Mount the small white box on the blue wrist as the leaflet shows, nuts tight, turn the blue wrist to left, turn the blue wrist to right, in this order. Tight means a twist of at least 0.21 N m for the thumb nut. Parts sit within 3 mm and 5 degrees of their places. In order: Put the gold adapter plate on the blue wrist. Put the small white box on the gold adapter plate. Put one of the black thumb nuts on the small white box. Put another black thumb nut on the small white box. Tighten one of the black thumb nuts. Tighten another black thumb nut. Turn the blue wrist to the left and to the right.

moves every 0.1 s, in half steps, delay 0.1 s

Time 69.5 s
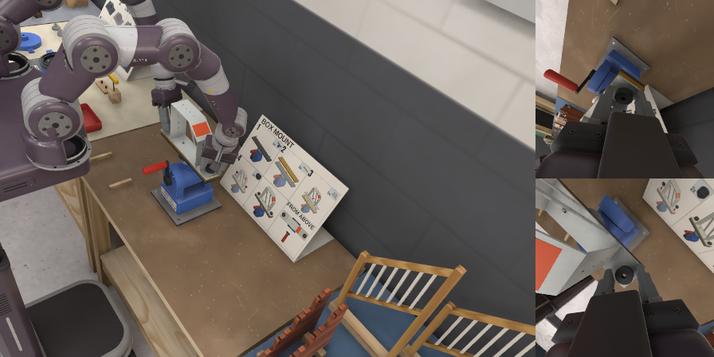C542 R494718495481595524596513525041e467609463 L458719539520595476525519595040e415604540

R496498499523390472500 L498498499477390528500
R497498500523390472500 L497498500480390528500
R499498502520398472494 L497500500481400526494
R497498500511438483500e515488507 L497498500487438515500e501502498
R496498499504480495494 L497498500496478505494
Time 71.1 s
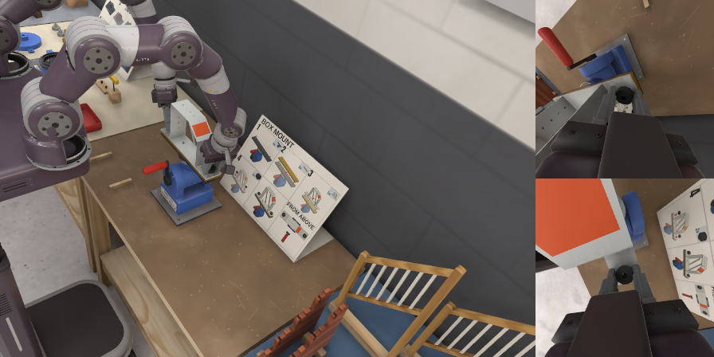C542 R494719495482595525595510529030e469607464 L458719539520595475520521596031e415604540

R499498502477610531504 L496498502524612471500
R499498502479610529500 L496498502524612471504
R499498502479610529500 L496500502523612472500
R499498502479610529504 L497500500523612472504
R500498500479610529500 L497498500523612469500
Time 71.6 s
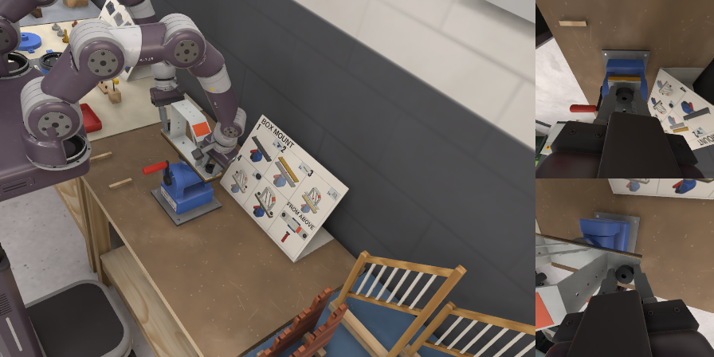C542 R494719495481595524565531430031e470606465 L458719539518595476595489529030e413605539

R500498500478612526500 L496498499521612468504
R500498500478612526500 L494498501523612469500
R500498500477610528500 L494498501523612469504
R498498499477608528500 L494498501521612471500
R497496500478610526500 L494498501523612472500
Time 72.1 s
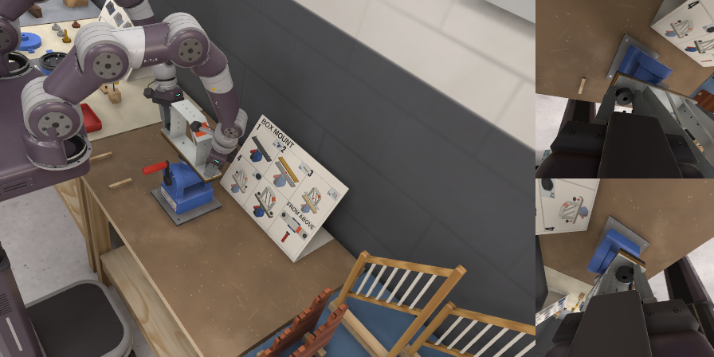C542 R494719495480595525462516409031e472605465 L458719539520595476563469429031e411607538

R497496500478610526500 L493498502523610472500
R497496500477610528504 L493498502523610472500
R497498500477610528500 L493498502524610471500
R499498502477610531500 L493498502524610471500
R499496502479610529500 L493498502523612472500
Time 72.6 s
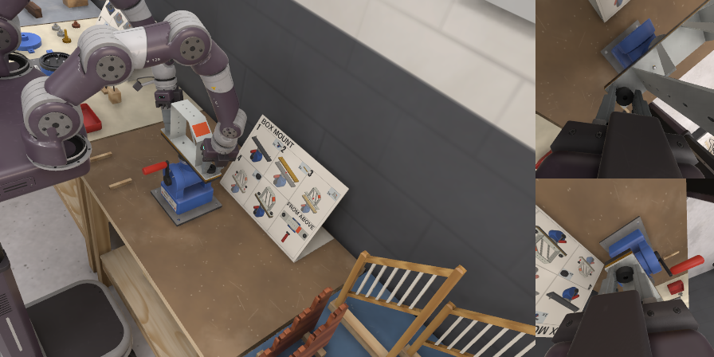C542 R494719494482595525402484489031e473604466 L458719539520595476461485409031e408609536

R499496502477610528504 L495500503523612472500
R499496502479610529500 L495500503524612471504
R499496502479610529500 L496498502524610471500
R500496500477610528500 L496498502524610471500
R500498500480602525510 L494496501521604471510
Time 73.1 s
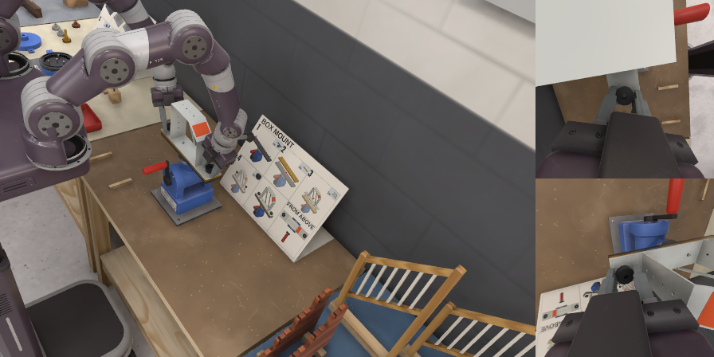C542 R494719495481595524451469581031e474604466 L458719539519595476402517490031e406611535

R500498500487564515500 L494496501514566480500
R496498499496522505500
L497498500
L497500500500500500500
hold
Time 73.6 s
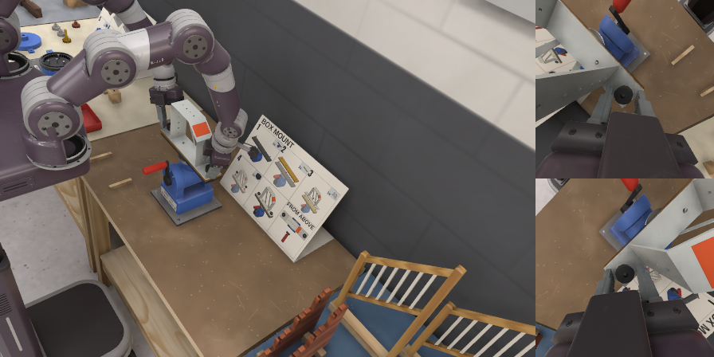C542 R494718495482595525489473596041e474604466 L458719539520595476408527530041e404612535

R497498500
L498498499
hold
R496498499500492497500 L497498500499492502500
R497498500507454488500 L497498500491454511500
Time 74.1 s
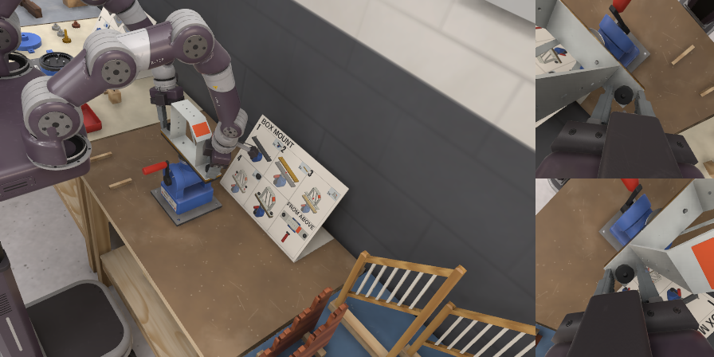C542 R494718495481595525488473595041e474603466 L458719539520595476408526529041e405612535

R497498500518412478500 L498498499482412522500
R497498500522392474500 L498498499478394526500
R498498499523390472500 L498498499477392528500
R497498500523392472500 L497500500477392528500
R497498500523390472500 L497498500479390529500
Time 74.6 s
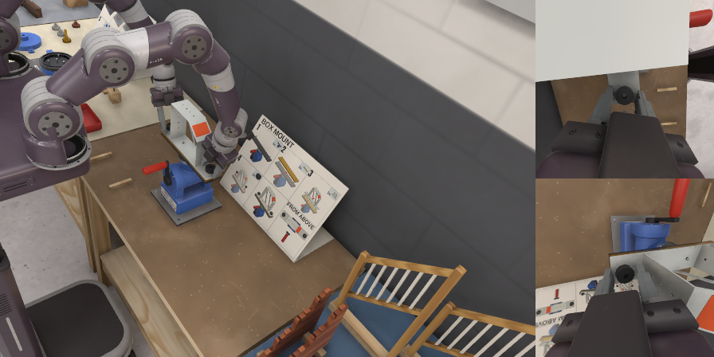C542 R494719495481595524416472545041e473604466 L458719539520595476417504445041e407610536

R497498500523390472500 L496498499479390529500
R497498500523390472500 L496498499477392528500
R496498499523390472500 L497500500477392528500
R498496499521392471500 L497498500479392529500
R498498499521390471500 L498498499479390529500
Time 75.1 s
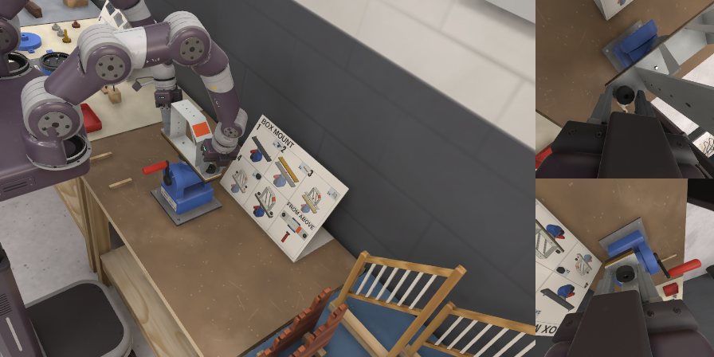C542 R494719495481595525418498443041e472605465 L458719539519595476509474404041e410607537

R497498500523390472500 L498498499478392526500
R496498499522390474500 L497498500478392526500
R497498497520390472500 L496498499477392528500
R497498500523390472500 L497498500477390528500
R497498500523392472500 L497500500479392529500
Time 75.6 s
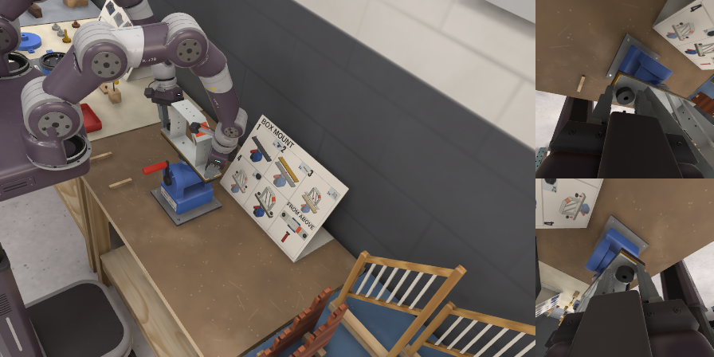C542 R494718495481595524511527404041e471606465 L458719539519595476591474468041e412606538

R497498500521392471500 L498498499479392529500
R497498500521390471500 L497498497478390526500
R497498500523390472500 L497498500478390526500
R497498497523390472500 L497498500478392526500
R497498497521390471500 L498498499480392528500
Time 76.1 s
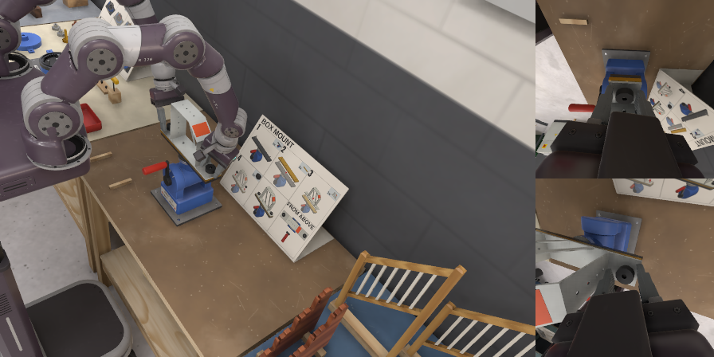C542 R494719495481595525592526471041e469607464 L458719539519595476574502568041e414605539

R497498500521390471500 L497498500479392529500
R497498500521390471500 L497498500477390528500
R497498500521392471500 L497498500478390526500
R497498500521392471500 L498498499478392526500
R496498499519398474494 L498500499480400525494
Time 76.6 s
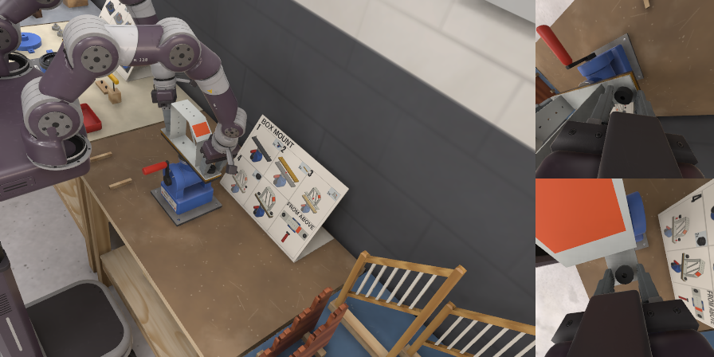C542 R494719495481595524572496570041e467608463 L458719539520595476476529593041e415604539

R498498499513436485500 L497498500489438517500
R498498499505480494494 L497498500495480506494
R497498500501498498500
R497498500500500500494 L496500502500500500494
hold
